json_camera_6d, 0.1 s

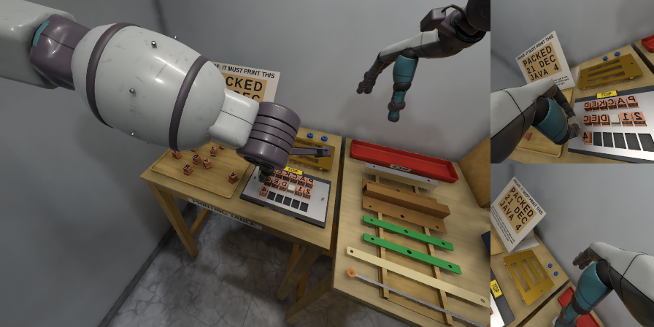R 343 -165 490, 0 70 72, -5 -71 70, 119, tips 21 -14 152, 30 130 154, 6 130 154. L 48 25 533, 0 68 74, 7 73 -68, 5, tips 21 -41 153, 24 -76 155, 9 -56 79. Base. Head -3 46. Camera 490, 0 -70 -72
{"right": {"position": [0.343, -0.165, 0.490], "rotation": [-0.999, 0.036, -0.035, -0.050, -0.715, 0.698], "gripper": 0.119, "thumb": [0.021, -0.014, 0.152], "index": [0.030, 0.130, 0.154], "middle": [0.006, 0.130, 0.154]}, "left": {"position": [0.048, 0.025, 0.533], "rotation": [0.998, -0.050, 0.048, 0.069, 0.734, -0.676], "gripper": 0.005, "thumb": [0.021, -0.041, 0.153], "index": [0.024, -0.076, 0.155], "middle": [0.009, -0.056, 0.079]}, "base": [0.000, 0.000, 0.000], "head": [-0.050, 0.800]}

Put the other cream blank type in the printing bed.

{"right": {"position": [0.343, -0.165, 0.490], "rotation": [-0.999, 0.036, -0.035, -0.050, -0.715, 0.698], "gripper": 0.119, "thumb": [0.021, -0.013, 0.152], "index": [0.030, 0.130, 0.154], "middle": [0.006, 0.130, 0.155]}, "left": {"position": [0.058, 0.034, 0.525], "rotation": [0.996, 0.053, -0.066, -0.083, 0.744, -0.663], "gripper": 0.000, "thumb": [0.023, -0.053, 0.149], "index": [0.026, -0.063, 0.151], "middle": [0.009, -0.056, 0.080]}, "base": [0.000, 0.000, 0.000], "head": [-0.050, 0.800]}
